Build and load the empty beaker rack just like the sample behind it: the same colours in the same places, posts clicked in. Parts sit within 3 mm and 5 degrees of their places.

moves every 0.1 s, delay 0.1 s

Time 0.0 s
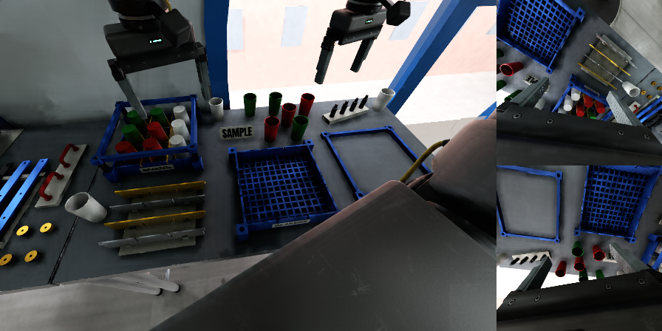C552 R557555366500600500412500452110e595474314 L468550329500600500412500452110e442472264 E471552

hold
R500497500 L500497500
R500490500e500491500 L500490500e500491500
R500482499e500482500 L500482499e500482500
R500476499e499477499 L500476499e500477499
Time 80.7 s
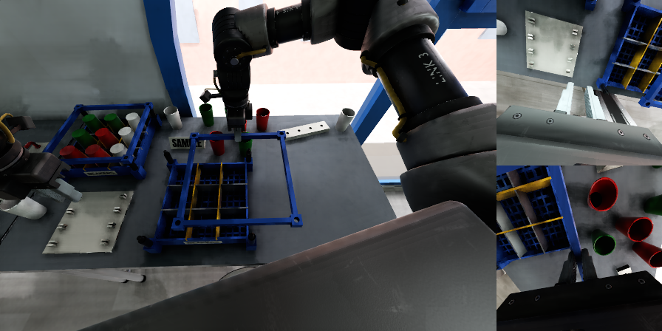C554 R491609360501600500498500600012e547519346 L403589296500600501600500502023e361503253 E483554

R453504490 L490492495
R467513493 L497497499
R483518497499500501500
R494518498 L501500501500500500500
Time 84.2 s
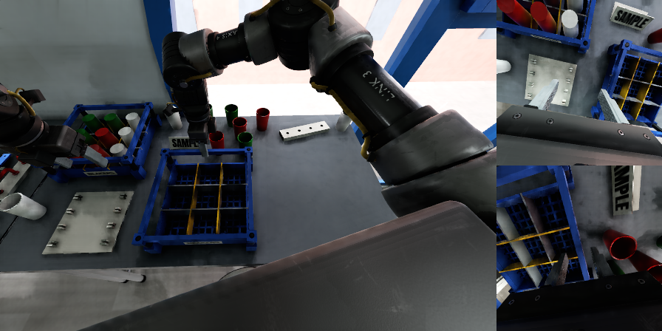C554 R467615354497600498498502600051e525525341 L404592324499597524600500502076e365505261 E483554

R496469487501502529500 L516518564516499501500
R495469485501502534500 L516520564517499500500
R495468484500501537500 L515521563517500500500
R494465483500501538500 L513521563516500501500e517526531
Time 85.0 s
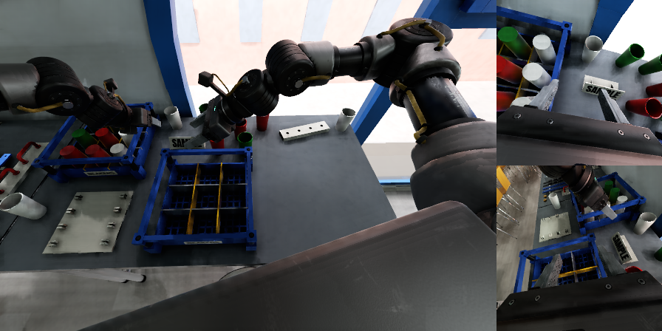C554 R462586341415553503502499600068e580540350 L416609379498577564600500503076e379526290 E483554

R497468487500501533500e527556488 L509521557515500501500
R493475490500502527500e510551490 L508519549513500500500
R488489495500502518500e497538495 L505519534509500500500
R484499498500501510500e488525499 L503516520505500500500
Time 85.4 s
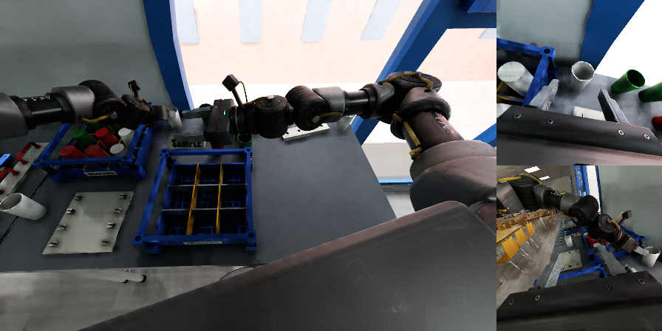C554 R460574336401513505505500600068e592562346 L420618401497564577600500503076e389541300 E483554

R488502499e490514500 L501510509
R494501499500500502500 L500503503
hold
R501500499
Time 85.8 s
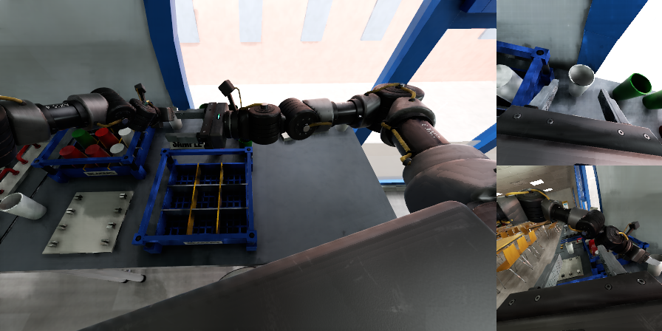C554 R457574336400507506506500600068e588569346 L420621405498562579600500503076e394547303 E483554

hold
hold
hold
hold
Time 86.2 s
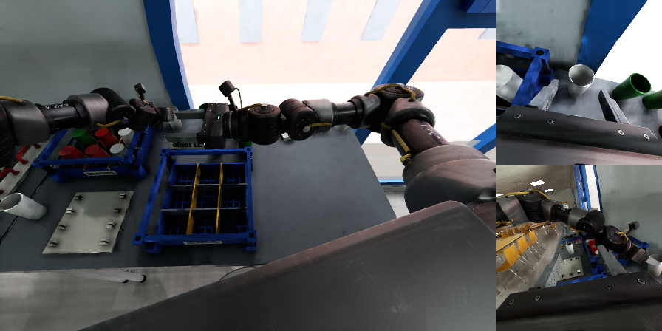C554 R457574336400507506506500600068e588569345 L420621405497562579600500503076e394547303 E483554

L501506508
L501513517
L502518523
L500519525
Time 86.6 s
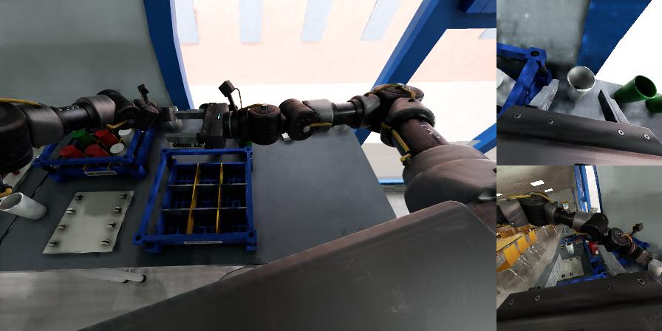C554 R457574336400507506506500600068e588569346 L420625410498562579600500503076e397550305 E483554

L500517521
L500513516500500500460
L500508510500500500460
L500504505501500500460
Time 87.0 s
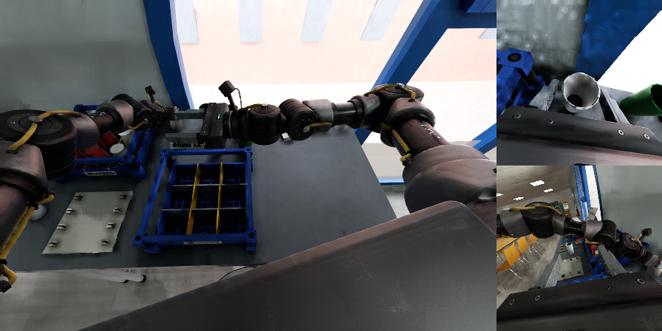C554 R457574336400507506506500600068e588569345 L420631418498562578600500503074e408560308 E483554

L500501502501500500460
L500500500500500500490
L500500500500500500490
L500500500500500500490
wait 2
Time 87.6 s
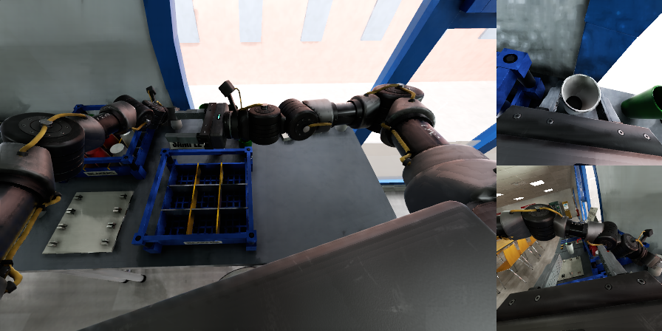C554 R457574336400507506506500600068e588569346 L420632419498561579600500503056e411562309 E483554

hold
L500488499
L500474498
L500460496500500498500
L502456491500500494500
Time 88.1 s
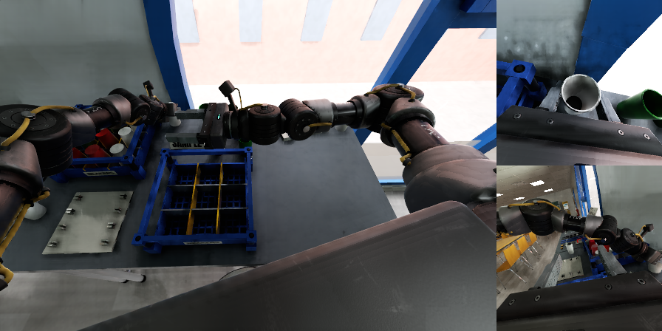C554 R457574336400507506506500600068e588569345 L420625418498561579600500503056e408557308 E483554

L505462480500500485500
L509472468499501476500
L511479457499501468500e441494466
L513481451500502464500e440504459
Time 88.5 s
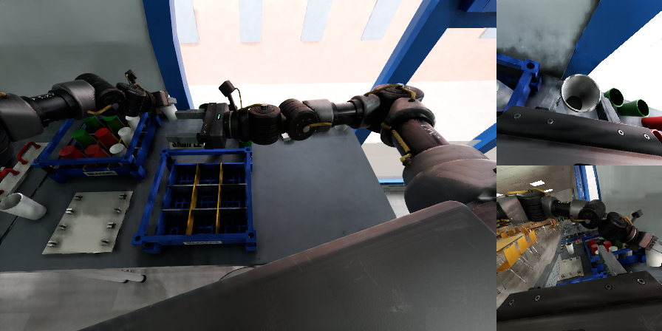C554 R457574336400507506506500600068e588569345 L423610408514560579597474503056e392546302 E483554

L514481448500502461500
L515480447500502460500
L515478448500502461500
L514480449500502461500
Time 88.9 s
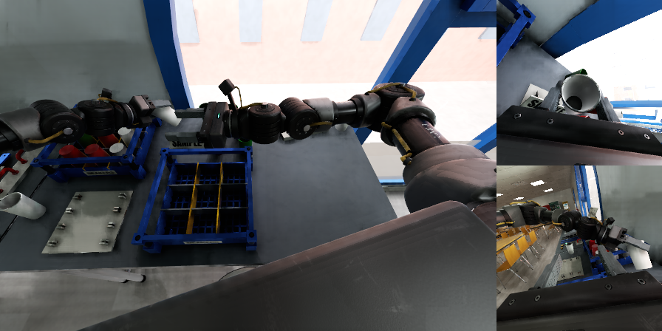C554 R457573336400507506506500600068e588569346 L429601387544544578569427502056e369551284 E483554

L514479449500502461500e474530456
L514477449500502461500
L512476449500502461500
L510478450500501461500
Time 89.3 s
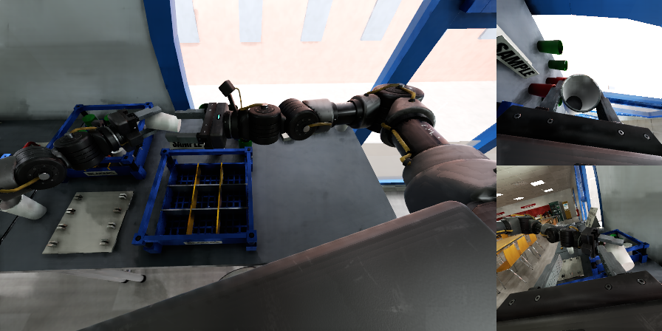C554 R457574336400507506506500600068e588569346 L435593365563514577520402502056e357563265 E483554

L508480452501501463500
L506482457501501468500e499528473
L504486467501501475500e501521481
L503490478500501483500e502515488
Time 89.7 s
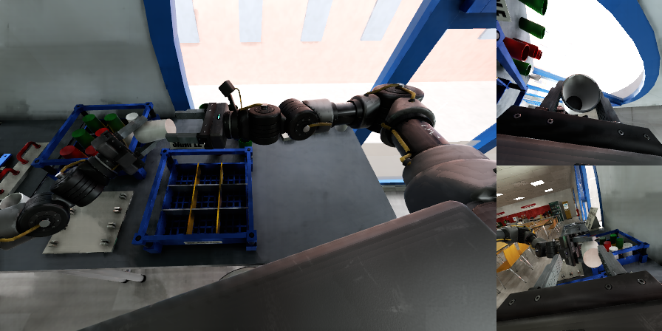C554 R457574336400507506506500600068e589569346 L438585346563482576470405502056e354577250 E483554

L502496489500500491500e501509494
hold
hold
L500500500
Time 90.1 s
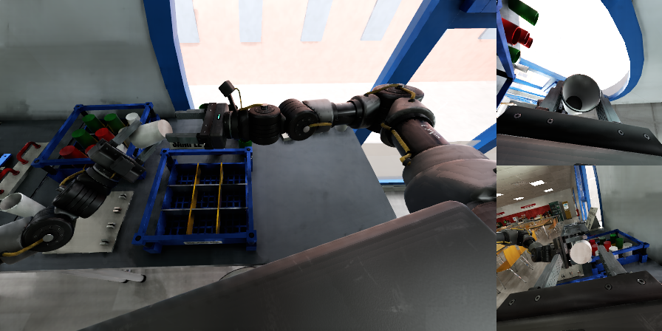C554 R457574336400507506506500600068e588569345 L438583342560475576460408502056e354581247 E483554

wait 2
R493503501
R485506502
R479509501500499500500
R477510501
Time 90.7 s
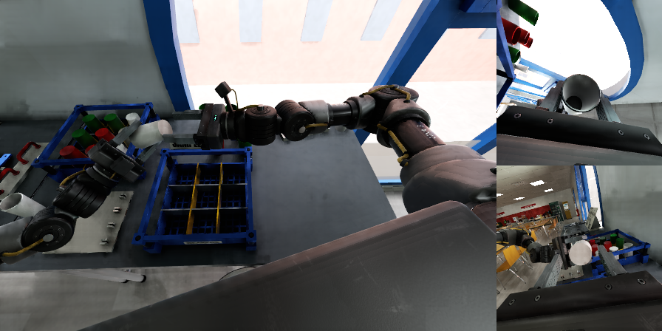C554 R454575337400507505505500600068e585571346 L438583342560475576460408502056e354581247 E483554

R481509501
R486506501500500500460
R492503500500500501460
R496501500500501500460
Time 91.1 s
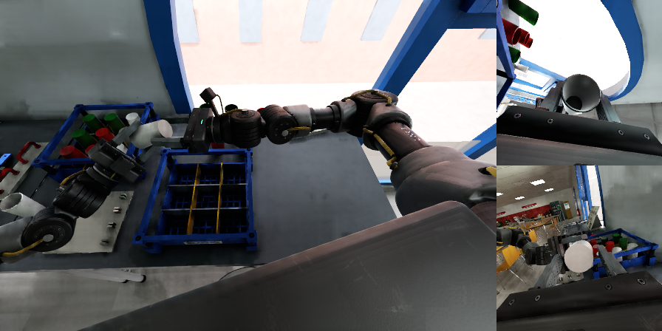C554 R446579337400507504504500600064e577574347 L438583342560475576460408502056e354581247 E483554

R499500500500501500460
R499500500500500500490
R499500500500500500490
R500500500500500500490
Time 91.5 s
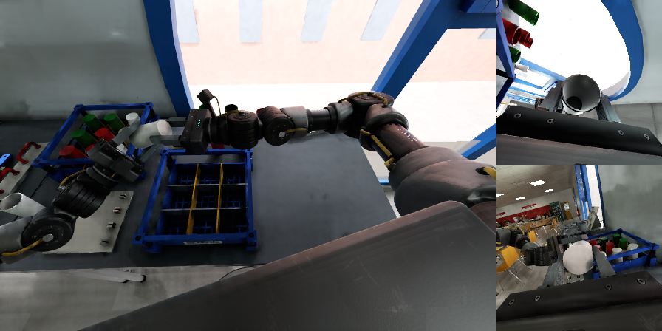C554 R445579337400506505505500600048e576575347 L438583342560475576460408502056e354581247 E483554

hold
hold
R499500500
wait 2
L501499500500501499520
hold
L501499499
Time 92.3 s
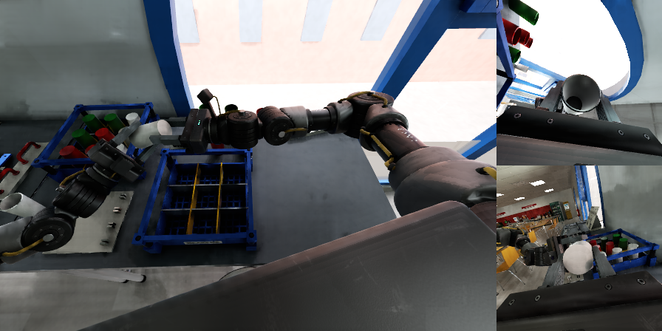C554 R444579337400506505505500600048e576575347 L438583342561475576459409502062e354581247 E483554

hold
hold
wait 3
L500500493
L499500482
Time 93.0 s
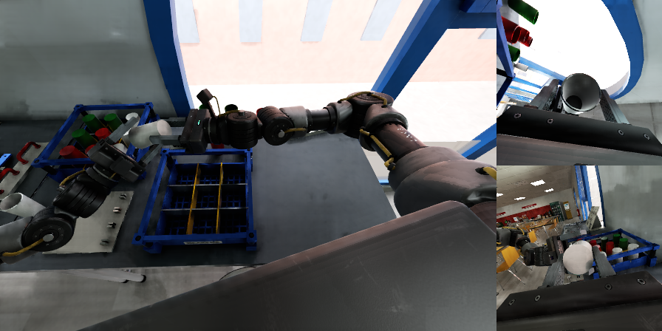C554 R444579337400506505505500600048e576575347 L438583342561475575459409503076e354581247 E483554

R507498499500500499500 L498500469500500501500
R517495499500501497500 L498500459501500502500
R527498499499501491500 L500503460501500504500
R532506501498502483500e522456505 L503505470502500508500
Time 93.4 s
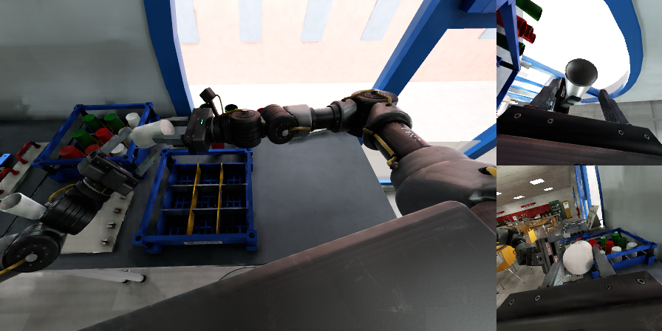C554 R448579337400508505505500600048e579573347 L438583330561476576460408502076e352580237 E483554

R535515504497503475500 L505509488503500514500
R536521505496504468500 L506513509505499521500
R538525505495505465500 L508516529506499528500e501489526
R539526505495505464500 L510518545506499533500
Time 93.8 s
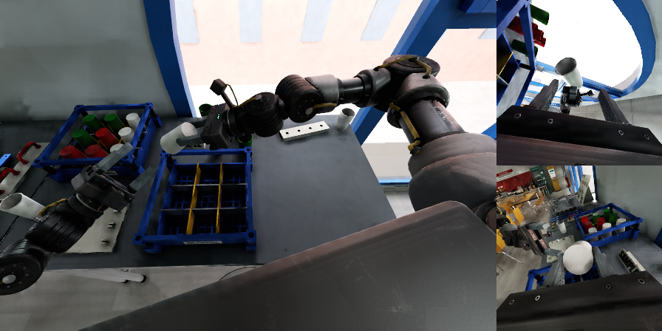C554 R462584338409540508510502600048e586551349 L439587324564485575480402498076e349577233 E483554

R541525505495505463500 L512520555506499535500
R542522506495505463500 L512521559507499536500
R539522505496505467500e469456495 L511521560507499537500e519484557
R533525504497504473500 L510521559506498537500e523481558
